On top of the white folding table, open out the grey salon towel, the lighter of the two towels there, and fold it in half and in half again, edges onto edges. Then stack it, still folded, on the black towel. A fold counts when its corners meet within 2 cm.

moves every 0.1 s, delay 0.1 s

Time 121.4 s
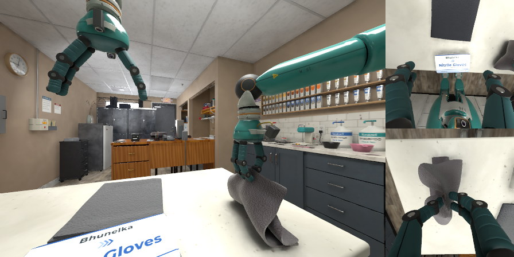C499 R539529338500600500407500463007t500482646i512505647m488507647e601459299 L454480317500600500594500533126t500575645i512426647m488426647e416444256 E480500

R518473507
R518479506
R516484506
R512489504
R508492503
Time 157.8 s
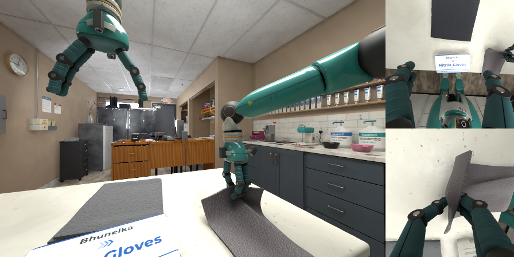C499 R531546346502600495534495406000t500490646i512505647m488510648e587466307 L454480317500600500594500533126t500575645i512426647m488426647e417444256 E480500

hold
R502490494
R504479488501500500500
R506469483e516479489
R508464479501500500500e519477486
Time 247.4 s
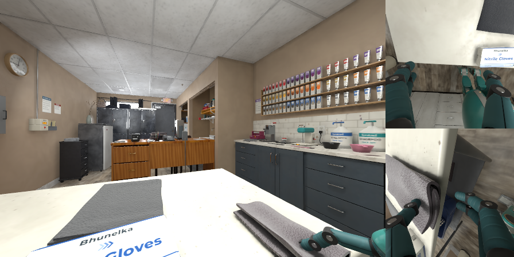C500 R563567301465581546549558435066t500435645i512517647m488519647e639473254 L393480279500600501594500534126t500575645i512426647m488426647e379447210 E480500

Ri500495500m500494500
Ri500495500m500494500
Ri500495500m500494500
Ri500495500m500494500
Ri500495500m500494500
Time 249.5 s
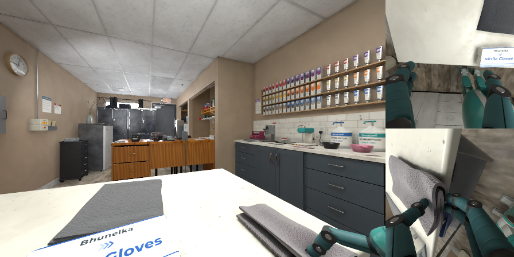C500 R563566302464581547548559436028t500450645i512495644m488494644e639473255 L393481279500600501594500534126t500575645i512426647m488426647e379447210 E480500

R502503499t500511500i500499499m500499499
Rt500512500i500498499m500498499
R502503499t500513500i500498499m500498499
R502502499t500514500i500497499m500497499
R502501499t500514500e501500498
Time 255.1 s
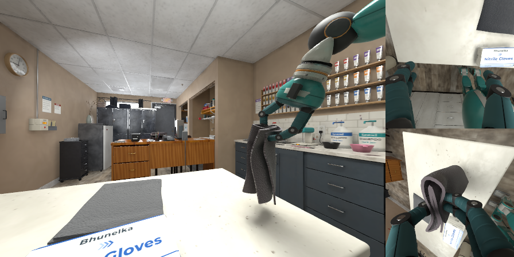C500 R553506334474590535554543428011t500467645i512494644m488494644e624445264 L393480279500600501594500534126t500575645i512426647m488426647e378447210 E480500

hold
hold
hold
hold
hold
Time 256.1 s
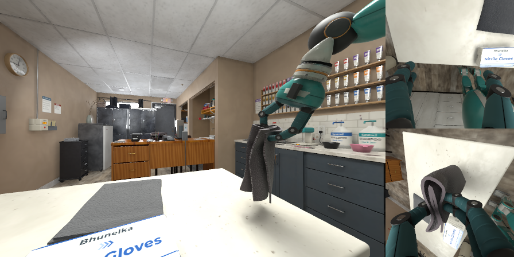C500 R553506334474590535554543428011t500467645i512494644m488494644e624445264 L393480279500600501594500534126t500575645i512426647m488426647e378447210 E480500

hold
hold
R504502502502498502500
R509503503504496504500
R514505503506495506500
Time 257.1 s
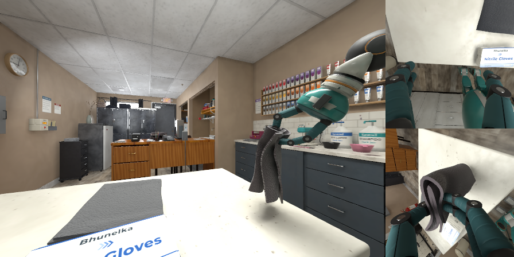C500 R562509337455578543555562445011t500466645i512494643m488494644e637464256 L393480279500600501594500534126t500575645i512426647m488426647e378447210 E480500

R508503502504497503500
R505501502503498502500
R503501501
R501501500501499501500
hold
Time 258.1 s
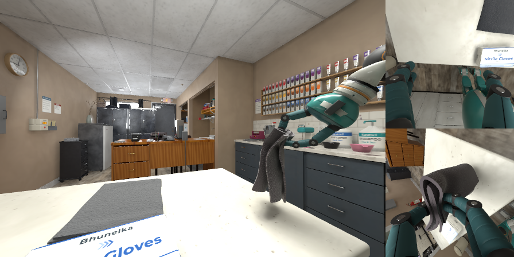C500 R565510338449573545555568451011t500466645i512494643m488494643e640472252 L393480279500600501594500534126t500575645i512426647m488426647e378447210 E480500

Re501522504
R500501500e501524505
R499501500499500500500e498527506
Re497529507
R500500500e495530508
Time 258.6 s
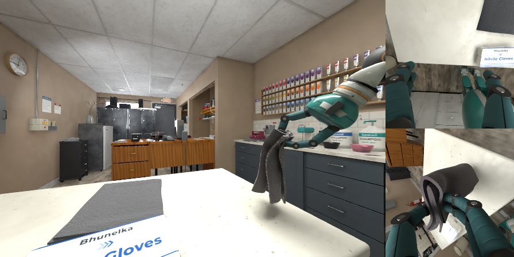C500 R565510338449573545555568451011t500466645i512494643m488494643e640483254 L393480279500600501594500534126t500575645i512426647m488426647e378447210 E480500

Re496523505
hold
hold
hold
R500500500
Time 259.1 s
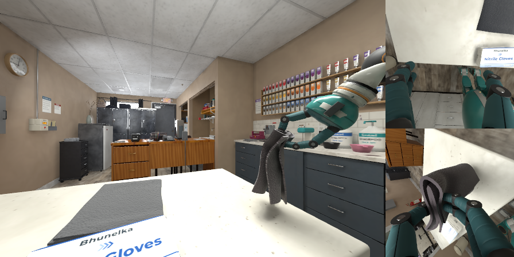C500 R565511338449574545555568451011t500466645i512494643m488494643e639493256 L393480279500600501594500534126t500575645i512426647m488426647e379447209 E480500

hold
hold
hold
hold
R489500507500501500500
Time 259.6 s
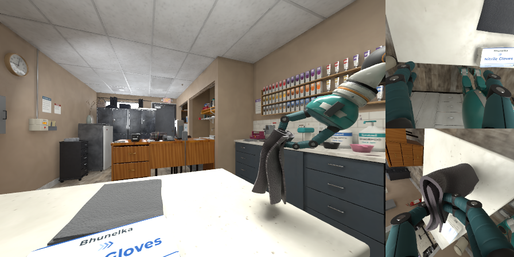C500 R565511338449573545555568451011t500466645i512494643m488494643e639492256 L393480279500600501594500534126t500575645i512426647m488426647e379447210 E480500

R478500514500502500500
R470499518500502500500
R467500520500503500500
R465500522500503500500e478504537
R462501524500504500500e471521542
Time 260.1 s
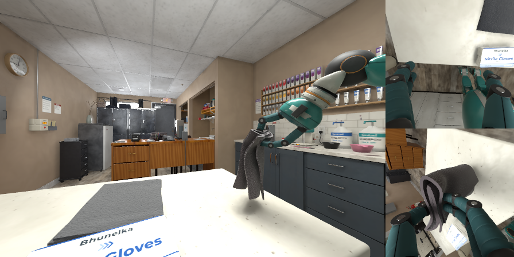C500 R552511346452574547553567448011t500466645i512494643m488494643e634484267 L393480279500600501594500534126t500575645i512426647m488426647e379447210 E480500

R458502525500504500500e465522544
R457500525500504500500e461517541
R457500524500504500500
R457499523500504500500
R457502520500504499500
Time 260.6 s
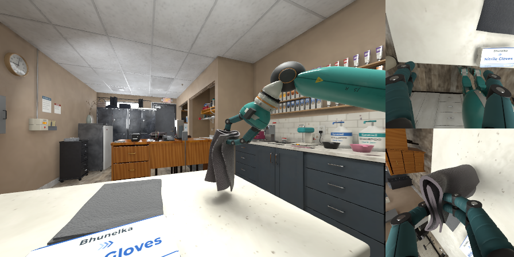C500 R529511360456575550549566444011t500466645i512494643m488494643e615494289 L393480279500600501594500534126t500575645i512426647m488426647e379446209 E480500

R455501517
R454500513501502500500
R454500510
R453501508500502501500
R452501507
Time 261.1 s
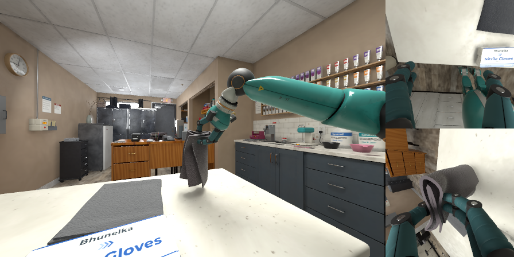C500 R505511368458575552547566442011t500466645i512494643m488494643e591496303 L393480279500600501594500534126t500575645i512426647m488426647e378447210 E480500

R452501507501501501500
R452501507
R452501507501502500500
R453500507
R453501507
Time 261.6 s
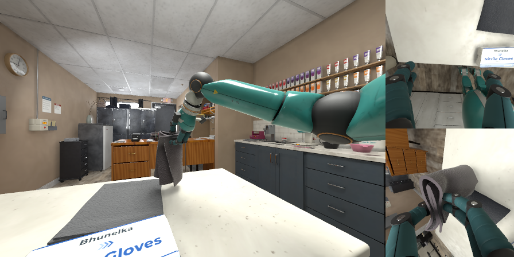C500 R478512372459574553545567441011t500466645i512494643m488494643e567495308 L393480279500600501594500534126t500575645i512426647m488426647e378447210 E480500

R453501507501501501500
R452501507501502501500
R452501507
R457501506
R465501505501501500500
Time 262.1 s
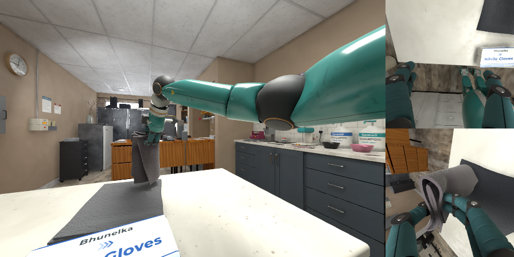C500 R452512376460574554544568441011t500466645i512494643m488494643e539489306 L393480279500600501594500534126t500575645i512426647m488426647e378447210 E480500

R474501503
R481501502
R489500502500501501500
R495500501
hold
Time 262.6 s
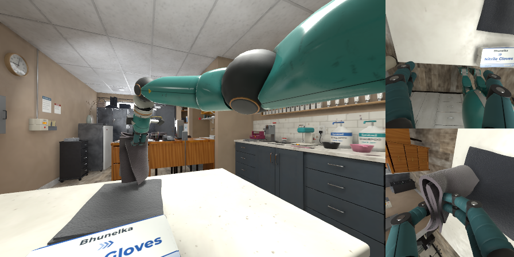C500 R441512378460573555543568440011t500466645i512494643m488494643e522482300 L393480279500600501594500534126t500575645i512426647m488426647e379447210 E480500

hold
hold
hold
hold
hold
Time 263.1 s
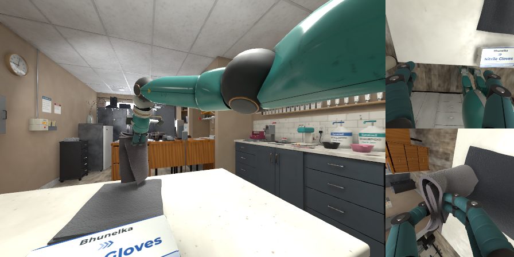C500 R441512378460573555542568440011t500466645i512494643m488494643e522482300 L393480279500600501594500534126t500575645i512426647m488426647e378447210 E480500

hold
hold
hold
hold
R495501499
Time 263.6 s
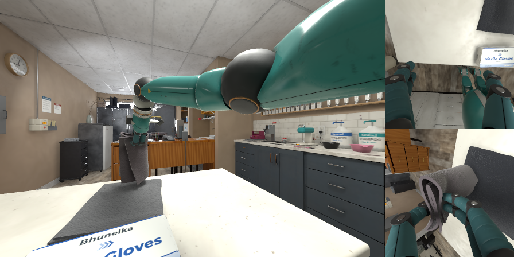C500 R441512378460573555542568440011t500466645i512494643m488494643e522482300 L393480279500600501594500534126t500575645i512426647m488426647e378447210 E480500

R489502497501501501500
R484503495502501501500
R484505494502500501500
R490506493
R498509493500500500500
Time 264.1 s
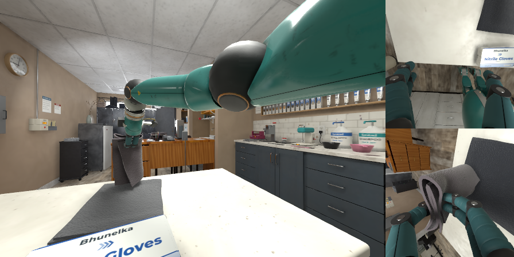C500 R435514376459571557541570442011t500466645i512494643m488494643e517482296 L393480279500600501594500534126t500575645i512426647m488426647e379447210 E480500

R506511493499501499500
R511511491
R514509489498500499500
R515508489e521516509
R512506490498500499500e517514506
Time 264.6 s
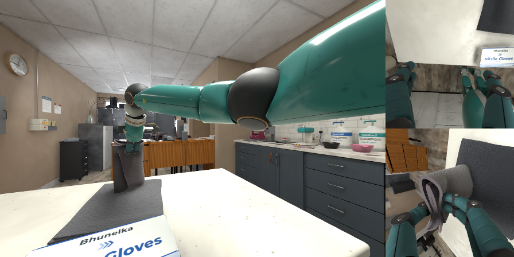C500 R440519371461573556542568440011t500466645i512494643m488494643e525488300 L393480279500600501594500534126t500575645i512426647m488426647e378447210 E480500

R510506492e513510504
R507504494
R505501497499500500500
hold
hold
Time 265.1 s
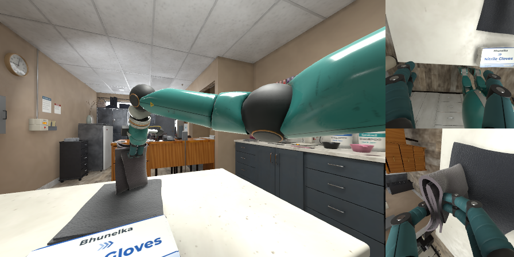C500 R444522367462575554543566439011t500466645i512494643m488494643e531493303 L393480279500600501594500534126t500575645i512426647m488426647e378447210 E480500

hold
R500500499
hold
hold
hold
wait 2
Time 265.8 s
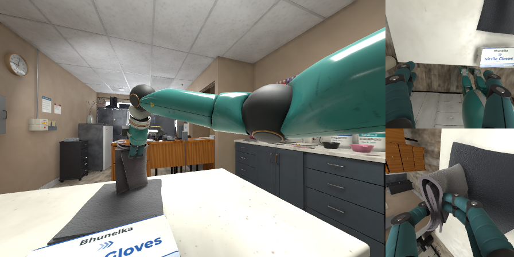C500 R444522367462575554543566439011t500466645i512494643m488494643e532494303 L393480279500600501594500534126t500575645i512426647m488426647e378447210 E480500

R500498501
R499490504
R499480508
R502474509499500499500
R506473507497501499500
R512478501492502500500
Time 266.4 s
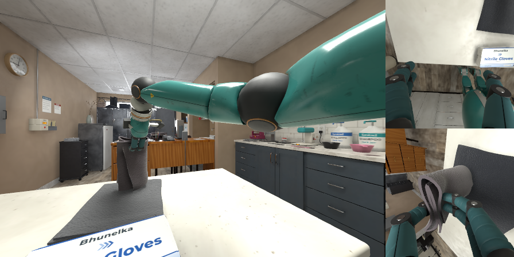C500 R444515370462576554544565438011t500466645i512494643m488494643e529488303 L393480279500600501594500534126t500575645i512426647m488426647e379447210 E480500

R518484494486504501500
R522489490483505501500
R524492487483505501500
R525494485483506500500
R526495486483506500500
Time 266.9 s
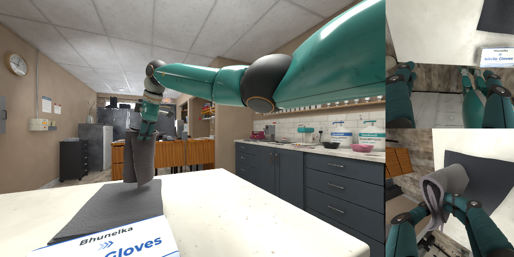C500 R454507366465586537538549422011t500466645i512494644m488494644e532481304 L393480279500600501594500534126t500575645i512426647m488426647e378447210 E480500

R524494487483505501500
R521496488483505501500
R516497491487510501500
R511497493491514502500
R508498495492516502500
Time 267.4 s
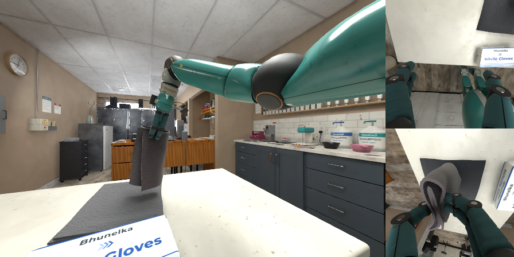C500 R466505359466593515526524407011t500467645i512494644m488495644e538480306 L393480279500600501594500534126t500575645i512426647m488426647e378447210 E480500

R507499497493516502500
R505499497493516502500
R505499497493516502500
R504499497493516503500
R504499497493516503500
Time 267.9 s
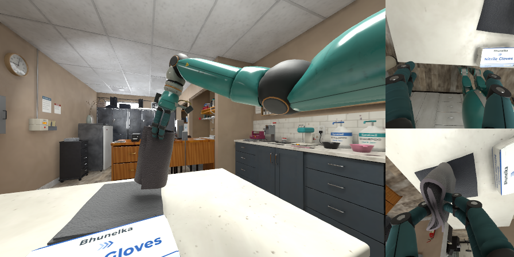C500 R470504357466593512496511401011t500467645i512494644m488495644e542482307 L393480279500600501594500534126t500575645i512426647m488426647e378447210 E480500

R503499498493516502500e500506500
R501499498493517502500
R496500498494517502500
R492499499496517503500
R490500500496517503500
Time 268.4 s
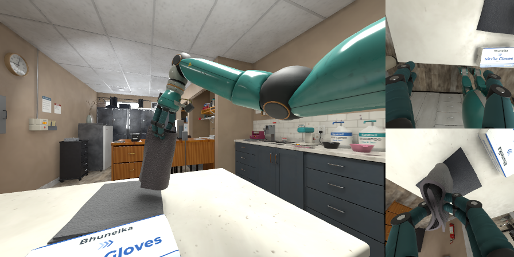C500 R470503356465593511466498406010t500467645i512494644m488495644e542484308 L393480279500600501594500534126t500575645i512426647m488426647e378447210 E480500

R489501500496517503500
R488500500496517503500
R487500500496516503500
R487500500496517503500
R488500500496517503500
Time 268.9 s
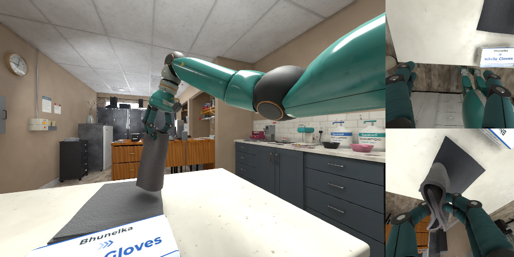C500 R464503356463592515439488422010t500467645i512494644m488494644e538485306 L393480279500600501594500534126t500575645i512426647m488426647e378447210 E480500

R486501500496517503500
R484501500495516503500
R480502500493513507500
R477503500492510511500
R475505500492509513500
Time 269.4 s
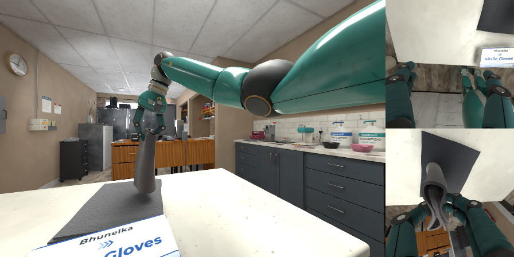C500 R455504356460590517420475445010t500467645i512494644m488494644e531483304 L393480279500600501594500534126t500575645i512426647m488426647e378447210 E480500

R473505500492509513500
R472505499492508513500
R471504499492508513500
R472505500492509513500
R473504499492509513500
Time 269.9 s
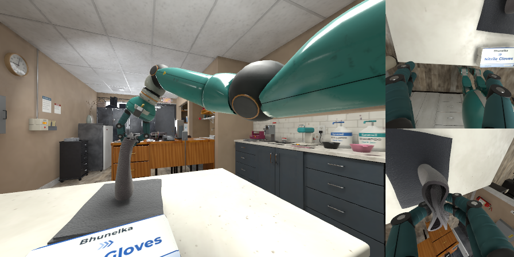C500 R440506356442581511422449464010t500467645i512495644m488495644e525485301 L393480279500600501594500534126t500575645i512426647m488426647e378447210 E480500

R477504499493507511500
R481503500494505509500
R486502500496504507500
R491502500497503504500
R496501500499502502500
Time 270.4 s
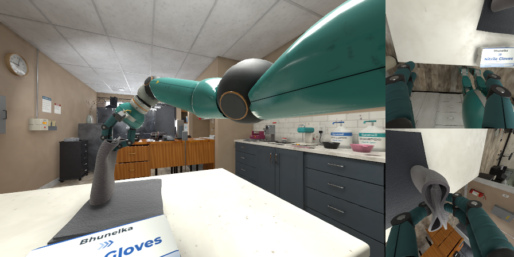C500 R428507355429570509430431480010t500467645i512495644m488495644e520487298 L393480279500600501594500534126t500575645i512426647m488426647e378447210 E480500

hold
R500501500
hold
hold
hold
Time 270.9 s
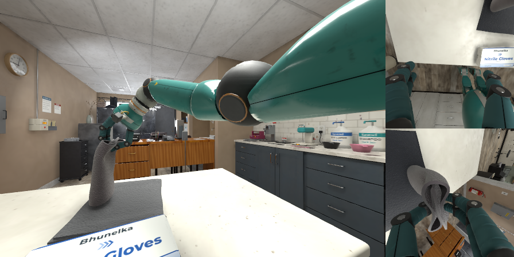C500 R427507355428569510431430482010t500467645i512495644m488495644e520487298 L393480279500600501594500534126t500575645i512426647m488426647e378447210 E480500

hold
hold
hold
hold
hold
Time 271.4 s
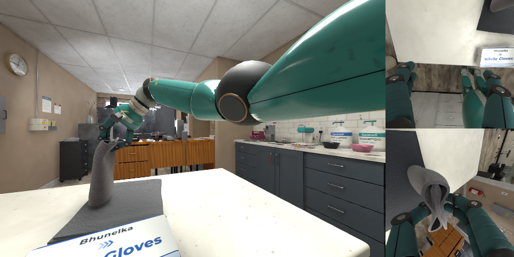C500 R427507355428569510431430481010t500467645i512495644m488495644e520487298 L393480279500600501594500534126t500575645i512426647m488426647e378447210 E480500

hold
hold
hold
R499506501499501502500
R498513501
R502518502500501501500
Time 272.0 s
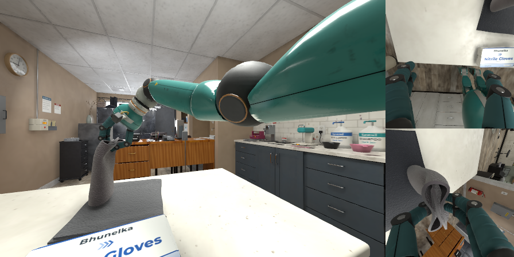C500 R427508355427568510432429482010t500467645i512495644m488495644e520488298 L393480279500600501594500534126t500575645i512426647m488426647e378447210 E480500

R508518503
R514518505500500499500e508517501
R518517505499499498500
R519517505500499498500
R520517505501500498500
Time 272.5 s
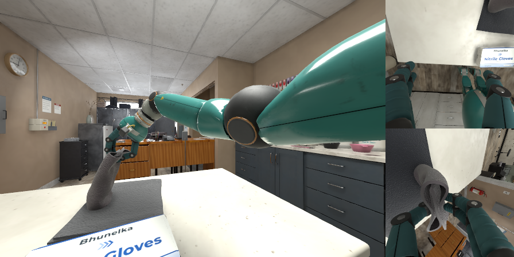C500 R432518357428568510431430482010t500467645i512495644m488495644e524496298 L393480279500600501594500534126t500575645i512426647m488426647e378447210 E480500

R519517505500500498500
R518518505500500498500
R518519505
R517519504
R513517503
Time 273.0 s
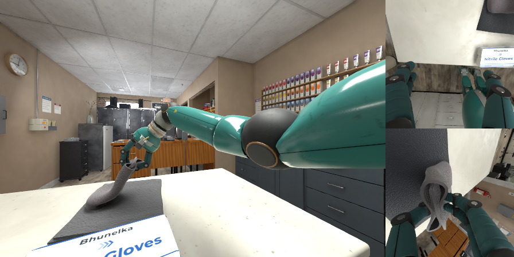C500 R442528360430571510429432482010t500467645i512495644m488495644e531505300 L393480279500600501594500534126t500575645i512426647m488426647e378447210 E480500

R510513503
R507510502
R505507501
hold
R501501500
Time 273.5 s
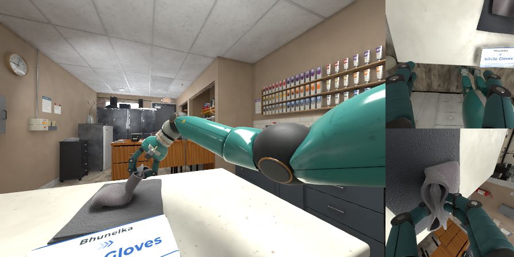C500 R447535361430571510429432481010t500467645i512495644m488495644e535509300 L393480279500600501594500534126t500575645i512426647m488426647e378447210 E480500

hold
hold
hold
R503505501
R507511502500500501500
R511517503499501503500
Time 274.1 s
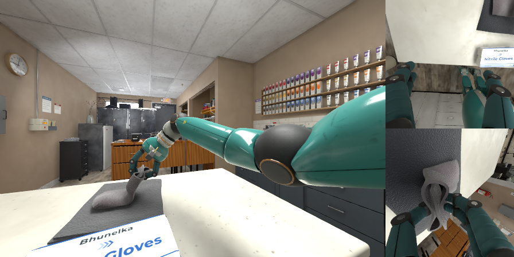C500 R448536361430571510429432481010t500467645i512495644m488495644e536510299 L393480279500600501594500534126t500575645i512426647m488426647e378447210 E480500

R512519503499501503500
R512521502500500502500
R511521502500500502500
R508519502
R506516502499500501500
